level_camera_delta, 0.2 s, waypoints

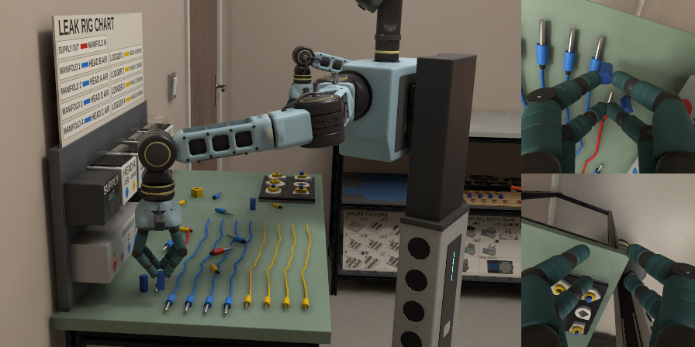R 142 378 2117, 0 100 0, 97 0 26, 34, tips 19 -25 131, 19 25 131, -19 25 131, -19 -25 131. L -179 470 1101, 0 100 0, -98 0 -17, 8, tips 19 10 130, 19 -14 131, -19 -7 130, -19 4 130. Base. Camera 542, 0 25 97, 100 -2 0

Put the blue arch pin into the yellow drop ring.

R500500500500500500499t500500500i500500500m500500500r500500500 L522478577500502500492t500487494i500521490m500519490r500481489 B500500500
